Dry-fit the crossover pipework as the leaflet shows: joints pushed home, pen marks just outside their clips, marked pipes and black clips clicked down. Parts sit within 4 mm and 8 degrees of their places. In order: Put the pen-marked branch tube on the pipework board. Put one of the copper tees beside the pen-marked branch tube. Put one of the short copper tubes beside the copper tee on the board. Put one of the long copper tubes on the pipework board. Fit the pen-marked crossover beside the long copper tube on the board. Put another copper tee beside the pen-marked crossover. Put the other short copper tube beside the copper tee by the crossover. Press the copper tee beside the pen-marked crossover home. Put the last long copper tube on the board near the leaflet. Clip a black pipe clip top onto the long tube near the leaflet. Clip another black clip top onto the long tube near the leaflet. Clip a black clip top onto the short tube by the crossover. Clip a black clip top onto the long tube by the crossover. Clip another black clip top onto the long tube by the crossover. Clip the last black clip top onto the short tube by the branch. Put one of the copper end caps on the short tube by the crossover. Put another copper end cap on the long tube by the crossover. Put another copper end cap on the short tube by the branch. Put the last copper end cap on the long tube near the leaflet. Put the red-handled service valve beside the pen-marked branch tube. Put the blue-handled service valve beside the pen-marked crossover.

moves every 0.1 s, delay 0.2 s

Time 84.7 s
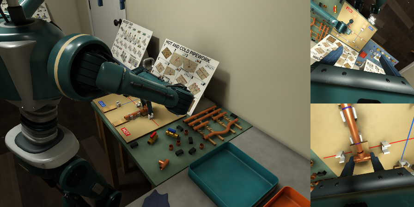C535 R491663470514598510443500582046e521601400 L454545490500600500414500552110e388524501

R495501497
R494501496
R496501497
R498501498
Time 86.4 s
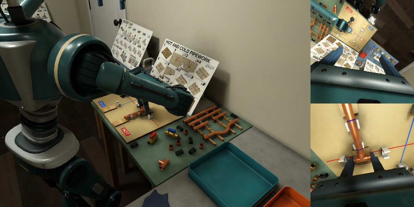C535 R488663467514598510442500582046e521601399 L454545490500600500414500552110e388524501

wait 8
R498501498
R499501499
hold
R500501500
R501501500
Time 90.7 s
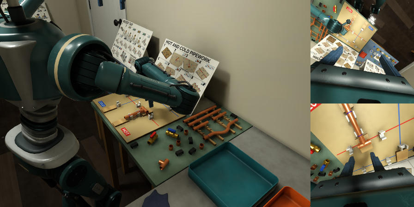C535 R494650465510599509464495593045e524596395 L454545490500600500414500552110e388524501

R516495496501518504500e504493489
R516496495500518504495
R516495496501517504500
R515496496501517504497
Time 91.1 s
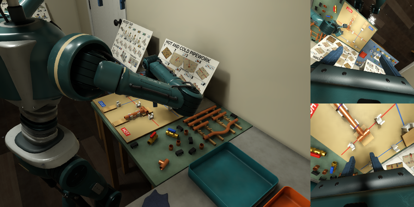C535 R501648464506600507492493599041e526594391 L454544490500600500414500552110e388524501

R515496496501518505500
R516496496501518505497
R516496496501517504500
R516496496500517504500
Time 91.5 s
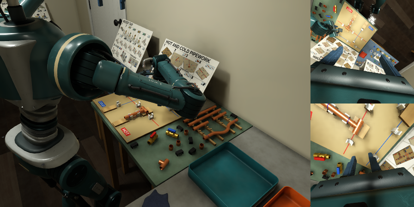C535 R508646462500600508519492598034e527593386 L454545490500600500414500552110e388524501

R516495496500518504500
R517495496501518504495
R516495496501517504500
R516495497501517505497
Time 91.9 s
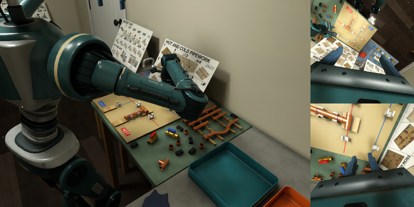C535 R515644460497600509545493589030e528591382 L454545490500600500414500552110e388524501

R516495497501518505500
R516495496500518504500
R516496496500517503500
R516498497501517503497
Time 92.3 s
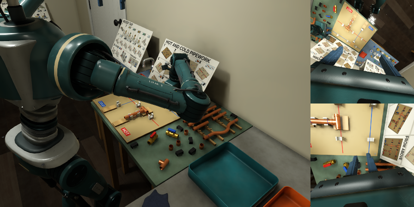C535 R522642458492599512567496574026e528589378 L454545490500600500414500552110e388524501

R516500497502518503500
R516501498503518502500
R516503498504517500500
R516504498504517499500
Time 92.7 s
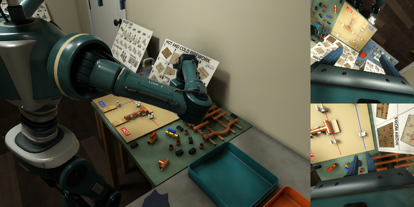C535 R529641457491598516585499553023e528588374 L454545490500600500414500552110e388524501

R516505498504518499500
R516506498504518500500
R517505498504518499500
R516505498504518499500
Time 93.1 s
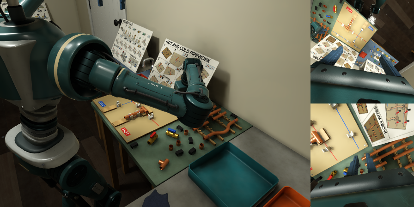C535 R536643456497597523596496529023e528587370 L454545490500600500414500552110e388524501

R516505498504517499500
R516506498504517499500
R517506498504518499500
R517505497504518499500
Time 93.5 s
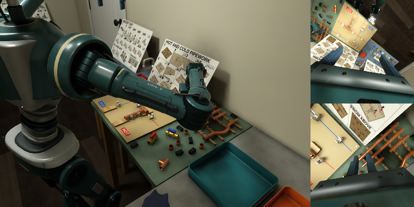C535 R543646455505596529600494502023e527587367 L454545490500600500414500552110e388524501

R517505497504518499500
R517505498504517499500e500498498
R516505497504517499500
R517504497504518499500
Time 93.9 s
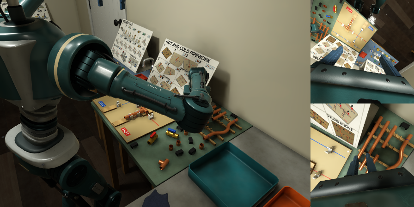C535 R550648454515594532597493475023e527587364 L454545490500600500414500552110e388524501

R517505496504518500500
R517505497504518500500
R516506497504518499500
R516506496503517499500
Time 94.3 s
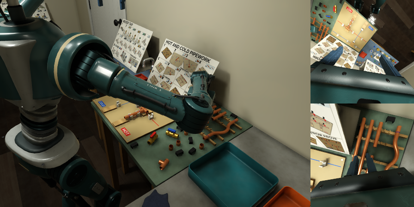C535 R558650453524592532586495449023e527587364 L454545490500600500414500552110e388524501

R516506496503517499500
R515506497504517499500
R514508498503514499500
R513509499502511499500
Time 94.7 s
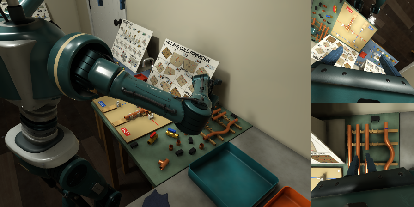C535 R565653452533590529570498428023e526590365 L454545490500600500414500552110e388524501

R510511501502508500500
R508512502501505500500
R506512502
R504510502
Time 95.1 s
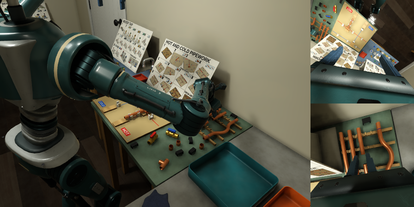C535 R570657452538589527558500418023e525593367 L454545490500600500414500552110e388524501

R503508502
R502505502
hold
hold
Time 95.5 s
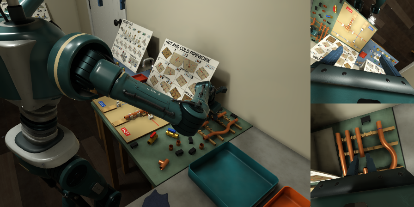C535 R572661453538589526557500418023e525596370 L454545490500600500414500552110e388524501

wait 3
R500501500
R500502500
R501504500
R502506501
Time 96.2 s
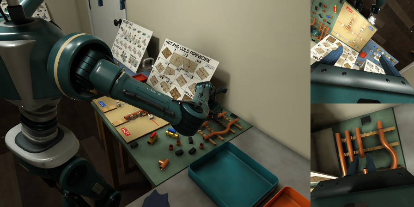C535 R572661453538588526557500418023e524596370 L454545490500600500414500552110e388524501

R502506502
R502506502
R502505501
R502505501
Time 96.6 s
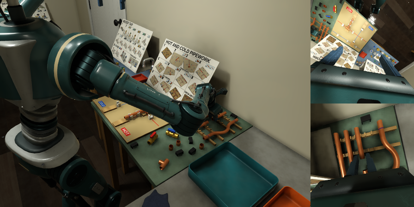C535 R572664453538589526557500418023e524597371 L454545490500600500414500552110e388524501

R501504501
R501503501
hold
hold
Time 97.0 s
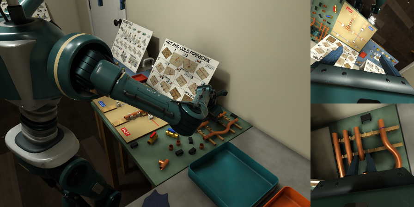C535 R573666454538589526557500418023e524598372 L454545490500600500414500552110e388524501

R500500500500500500477
hold
hold
hold
hold
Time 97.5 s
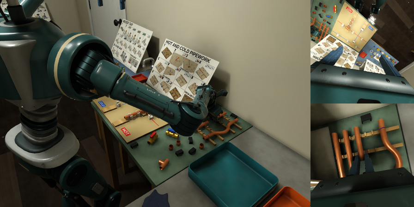C535 R573666454538589526557500418014e524598373 L454545490500600500414500552110e388524501

hold
R500499499
R500498500
R500495500
R500492500
R499488500
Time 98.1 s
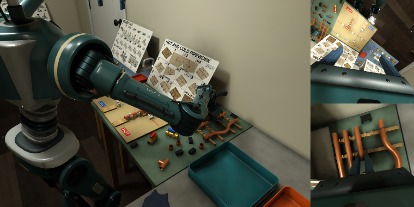C535 R573665454538589526557500418014e524598372 L454545490500600500414500552110e388524501

R498484499
R496480497
R493477495501499500500
R489477492500497500500
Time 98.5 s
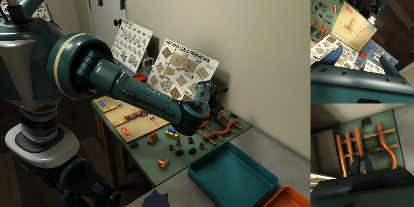C535 R573660453538589526557500418014e524596371 L454545490500600500414500552110e388524501

R485478490500495500500
R481480488500491500500
R478483486500488500500
R475487484500485500500
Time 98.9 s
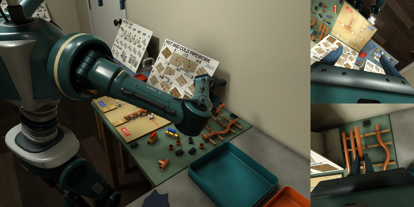C535 R567650450537588529562500422014e526590364 L454545490500600500414500552110e388524501

R474490483500483501500
R473492485500482501500
R473494488500481500500
R474497492500481500500
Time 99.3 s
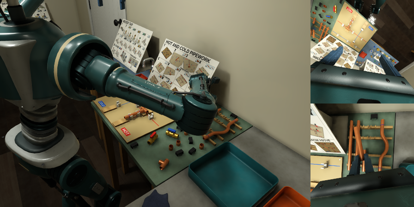C535 R556644442529588537578500438014e525578352 L454545490500600500414500552110e388524501

R474499495500482501500
R475501499500482501500
R475503502500481500500
R475504504500481500500
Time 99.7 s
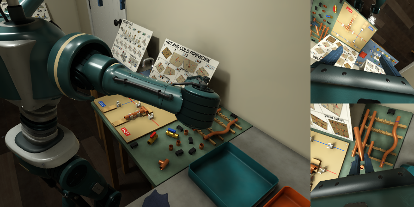C535 R545643439518588543593500462014e524568346 L454545490500600500414500552110e388524501

R475504504500482500500
R475504504500482500500
R475504504500482500500
R475504503500482500500
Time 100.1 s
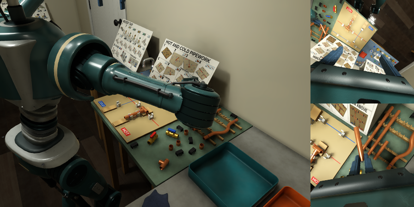C535 R534644441505588547599500489014e524568346 L454545490500600500414500552110e388524501

R475504503500482501500
R475504503500482501500
R476504503500481500500
R476504502500481500500
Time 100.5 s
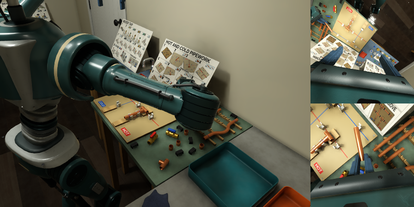C535 R523646442492588546599500517014e524570347 L454545490500600500414500552110e388524501

R475504502500482500500
R477506502500484500500
R479507502500486500500
R483509502500489500500
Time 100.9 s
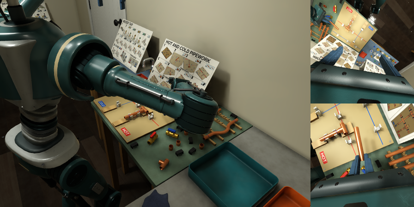C535 R512648443480588542590500543014e524574349 L454545490500600500414500552110e388524501

R486511501500492500500e501508506
R491513500500495500500
R494513500
R495513499
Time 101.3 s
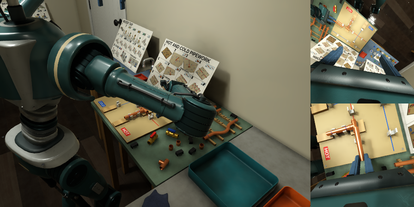C535 R505652443473588539582500557014e525579351 L454545490500600500414500552110e388524501

R496511499
R498507500
R499504500
hold
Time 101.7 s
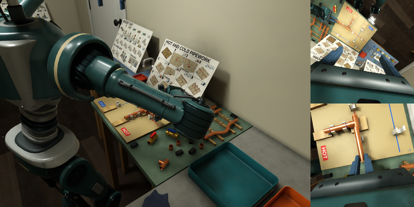C535 R504658443473588538582500557014e524582352 L454545490500600500414500552110e388524501

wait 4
R500501501
hold
R500503501
R500504502
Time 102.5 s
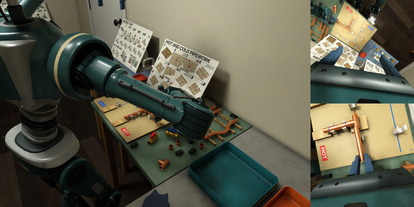C535 R503659443473588538582500557014e524583353 L454545490500600500414500552110e388524501

R500504502
R500503501
R500504500
R500504500
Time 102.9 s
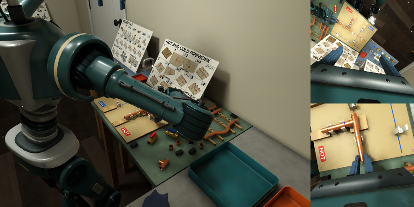C535 R503660444473588538582500557014e524584353 L454545490500600500414500552110e388524501

R500504500
R500504500
R500504501
R499503501
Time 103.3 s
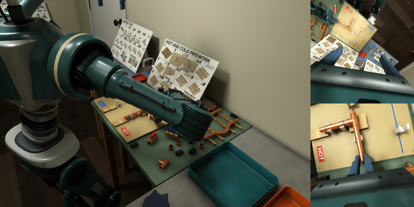C535 R503662444473588538582500557014e524585354 L454545490500600500414500552110e388524501

R499501502
R499500503
R499500503
R499500503
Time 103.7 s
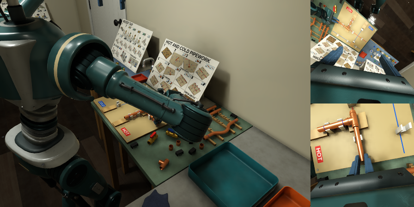C535 R503663444473588538582500557014e524586354 L454545490500600500414500552110e388524501

R498500503
R498500504
R498500504
R498500503
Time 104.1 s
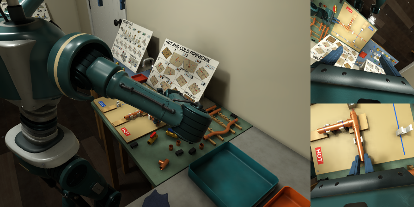C535 R502663446473588538582500557014e524587355 L454545490500600500414500552110e388524501

R498500503
R498500504
R498500503
R499501503
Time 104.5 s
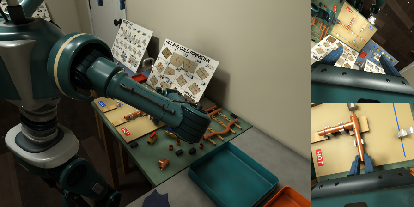C535 R501663447473588538582500557014e524589356 L454545490500600500414500552110e388524501

R499501503
R498501503
hold
R498502504
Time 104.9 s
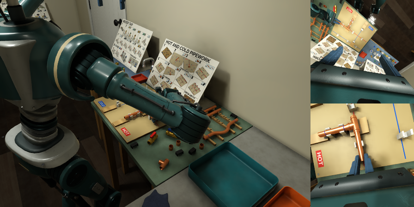C535 R501663448473588538582500557014e524590357 L454544489500600500414500552110e388524501

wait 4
R498501503
hold
R498501502
R499501501
R500500500
hold
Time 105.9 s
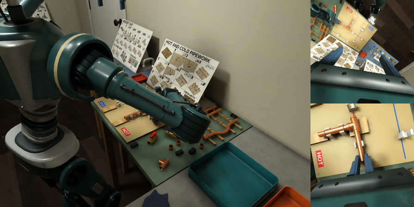C535 R501663448473589538582500557014e524590357 L454545490500600500414500552110e388524501

R500500499
R501500499
hold
hold
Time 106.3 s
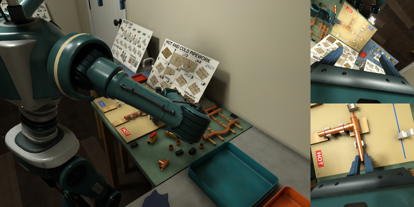C535 R501663448473588538582500557014e524589357 L454545490500600500414500552110e388524501

hold
hold
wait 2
R501499499
hold
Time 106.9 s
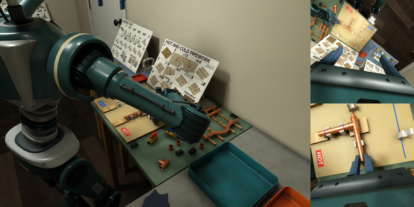C535 R501663447473588538582500557014e524589356 L454545490500600500414500552110e388524501

hold
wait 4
R501500499
R502500497
R503500495
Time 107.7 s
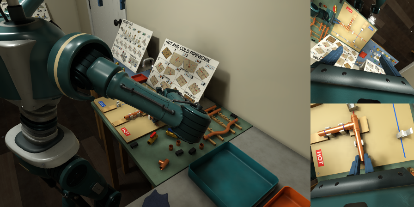C535 R501663447473588538582500557014e524589356 L454545490500600500414500552110e388524501

R503500495500500499500
R503500496
R502500496
R502500496
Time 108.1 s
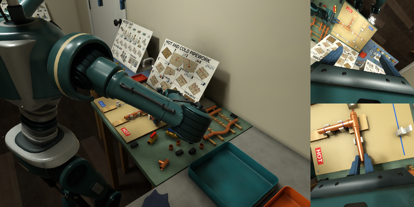C535 R503663445474589538582499557014e524587355 L454545490500600500414500552110e388524501

hold
R500500500
R499500502
R499500502
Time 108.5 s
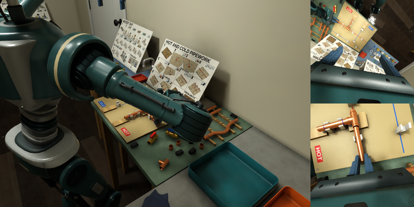C535 R503663444474589538582499557014e524586354 L454545490500600500414500552110e388524501

R499501502
R498501503
R498500503
R498500503
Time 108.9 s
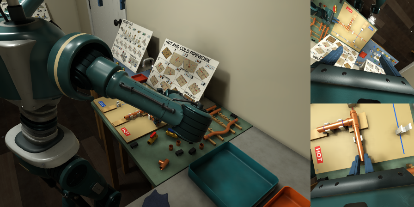C535 R503663445474589538582499557014e524587355 L454545490500600500414500552110e388524501

R498500503
R498500503
R498500503
R498500503
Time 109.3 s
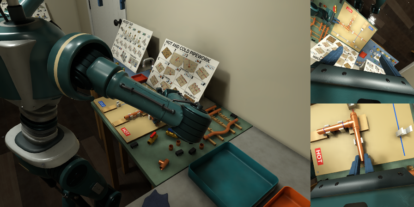C535 R502663446474589538582499557014e524588355 L454545490500600500414500552110e388524501

R498500503
R498500503
R498501503
hold
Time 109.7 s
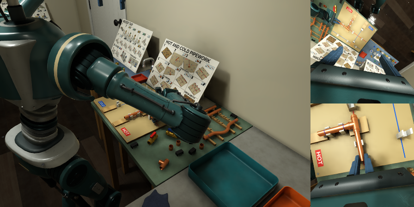C535 R501663447474589538582499557014e524589356 L454545490500600500414500552110e388524501

R498501502
R498501503
hold
hold
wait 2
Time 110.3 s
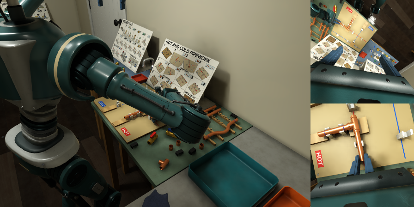C535 R501663448474589538582499557014e524590357 L454545489500600500414500552110e388524501

R498501502
hold
R499501501
R500500500
R500500499
R501500499
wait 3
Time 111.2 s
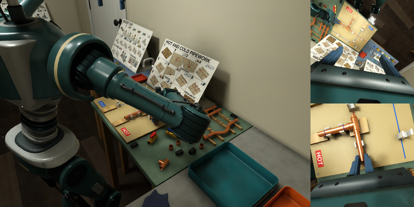C535 R501663448474589538582499557014e524589356 L454545490500600500414500552110e388524501

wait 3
R499500500500500500514
R499500500500500500508
hold
hold
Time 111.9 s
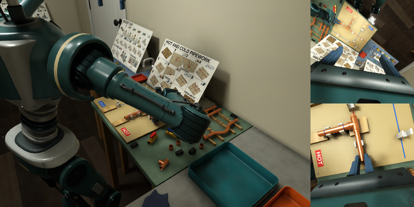C535 R501663447474589538582499557018e524589356 L454545490500600500414500552110e388524501

hold
hold
R501498500
R501496499
R501492498
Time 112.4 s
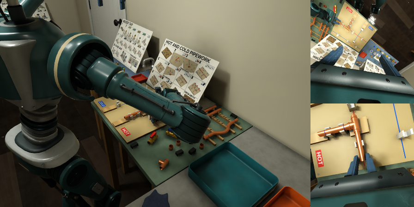C535 R501663447474589538582499557022e524589356 L454545490500600500414500552110e388524501

R502489498
R503486497500501500500
R504484496500502500500
R508485497500504500500
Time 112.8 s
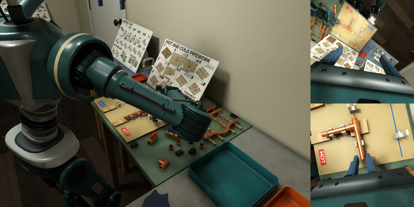C535 R502659447474589538582499557022e524587355 L454545490500600500414500552110e388524501

R510487498500507500500
R514489499500510500500
R518491499500513500500
R520493499500516500500
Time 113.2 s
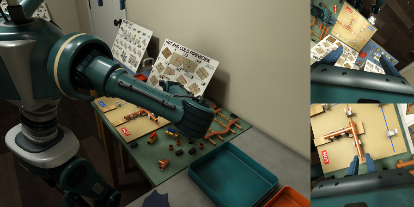C535 R505653445478589540587499550022e525582353 L454545490500600500414500552110e388524501

R521494500500517500500
R521495500501517501500
R522495499501518501500
R522494499500518500500
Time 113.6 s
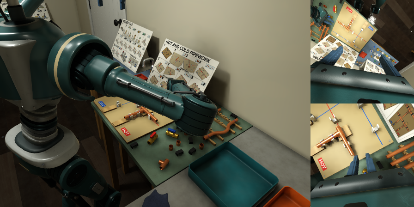C535 R514650445487589545596499528022e525577350 L454545490500600500414500552110e388524501

R522494500500517500500
R522494500500517500500
R522494500500517500500
R522495500500517500500
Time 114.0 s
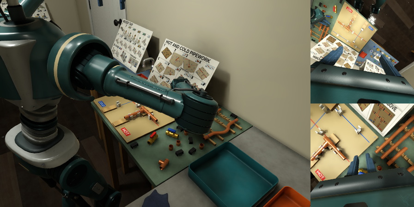C535 R524647445499588547600500502022e524574349 L454545490500600500414500552110e388524501

R522497501500518500500
R521499503500518500500
R521502504500517500500
R522505506500517500500
